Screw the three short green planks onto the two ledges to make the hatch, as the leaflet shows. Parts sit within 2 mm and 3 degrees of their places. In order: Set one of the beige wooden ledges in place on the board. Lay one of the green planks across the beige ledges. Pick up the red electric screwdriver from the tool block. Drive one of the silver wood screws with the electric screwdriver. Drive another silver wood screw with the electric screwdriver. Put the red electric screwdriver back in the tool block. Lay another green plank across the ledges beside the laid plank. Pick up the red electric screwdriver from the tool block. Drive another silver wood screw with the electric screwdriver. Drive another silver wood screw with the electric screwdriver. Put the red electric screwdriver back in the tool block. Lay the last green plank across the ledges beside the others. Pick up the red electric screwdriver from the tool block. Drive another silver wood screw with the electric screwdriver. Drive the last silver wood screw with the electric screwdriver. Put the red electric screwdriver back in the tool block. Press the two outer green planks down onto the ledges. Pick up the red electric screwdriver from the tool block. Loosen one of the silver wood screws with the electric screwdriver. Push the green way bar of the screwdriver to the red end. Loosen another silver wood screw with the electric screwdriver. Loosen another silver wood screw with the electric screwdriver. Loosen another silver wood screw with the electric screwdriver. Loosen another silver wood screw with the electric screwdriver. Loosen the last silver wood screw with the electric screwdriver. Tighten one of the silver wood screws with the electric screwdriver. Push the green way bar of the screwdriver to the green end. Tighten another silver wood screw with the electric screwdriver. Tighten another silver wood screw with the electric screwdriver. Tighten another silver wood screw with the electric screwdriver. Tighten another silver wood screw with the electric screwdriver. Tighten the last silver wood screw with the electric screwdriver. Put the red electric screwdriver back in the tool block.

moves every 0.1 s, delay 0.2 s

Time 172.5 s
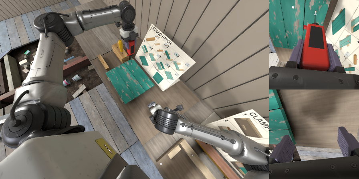C568 R530632270502595531556525421094e604583224 L493611375507599489583500556042e416564344 E541568

hold
L501499499499500499500
hold
L500499500
hold
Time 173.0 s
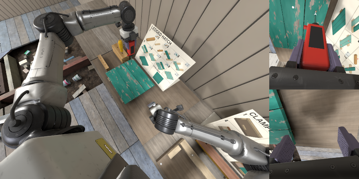C568 R530632270502595531556525421094e604583224 L493611374508599489583500556042e416564344 E541568

hold
L501499499
hold
hold
L500499499
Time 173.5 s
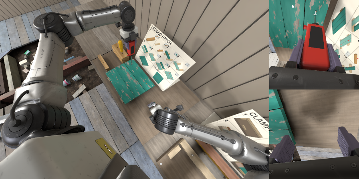C568 R530632270502595531556525421094e604583223 L493611374508599489583500556042e416564344 E541568

hold
hold
hold
L502500502
L503501503
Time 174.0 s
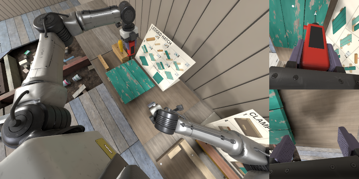C568 R530632270502595531556525421094e604583224 L493611374508599489583500556042e415564344 E541568

L502503502
L501504500
L500504500e500499500
Le501496500
hold
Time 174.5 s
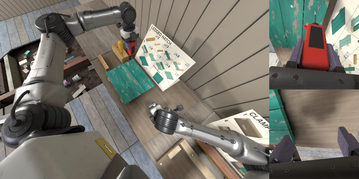C568 R530632270502595531556525421094e604583223 L494612374508599488583500556042e416565344 E541568

L500503499
hold
hold
hold
hold
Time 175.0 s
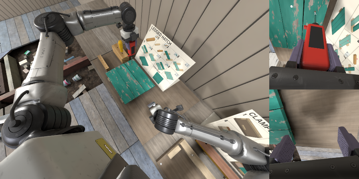C568 R530632270502595532556525421094e604583223 L494612375508599488583500556042e416564344 E541568

hold
hold
hold
hold
hold
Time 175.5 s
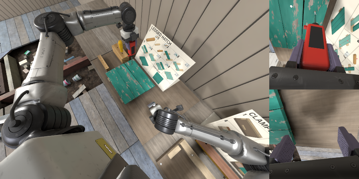C568 R530632271502595532556525421094e604583223 L494612375508599488583499556042e416564344 E541568

hold
hold
hold
hold
hold
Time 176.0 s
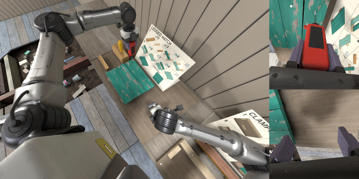C568 R530632271502595532556525421094e604583223 L494612375509599489583499556042e416564344 E541568

hold
hold
hold
hold
hold
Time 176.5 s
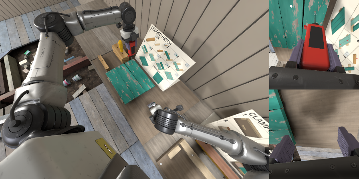C568 R530632271502595532556525421094e604583223 L494612375509599489583499556042e416564344 E541568

hold
hold
hold
hold
hold
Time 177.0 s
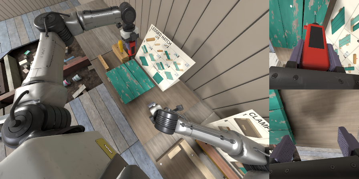C568 R530632271502595532556525421094e604583223 L494612375509599489583499556042e416564344 E541568

hold
hold
hold
hold
hold
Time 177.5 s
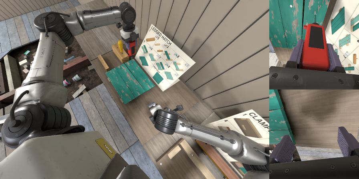C568 R530632271502595532556525421094e604583223 L494612375509599489583499556042e416564344 E541568

hold
hold
hold
hold
hold
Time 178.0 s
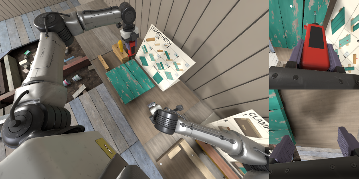C568 R530632271502595532556525421094e604583223 L494612375509599488583499556042e416564344 E541568

hold
hold
hold
hold
hold
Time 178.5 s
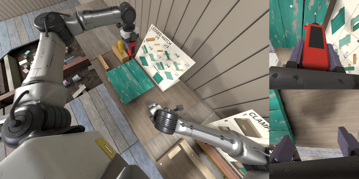C568 R530632271502595532556525421094e604583223 L494612374509599488583499556042e416564344 E541568

hold
hold
hold
hold
hold
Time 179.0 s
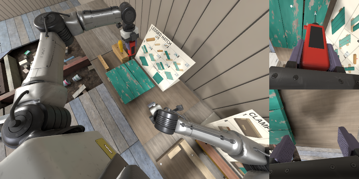C568 R530632271502595532556525421094e604583223 L494612374509599488583499556042e416564344 E541568

hold
hold
hold
hold
hold
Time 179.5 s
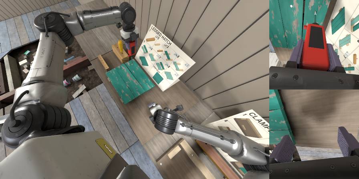C568 R530632271502595532556525421094e604583223 L494612374509599488583499556042e416564344 E541568

hold
hold
hold
hold
hold
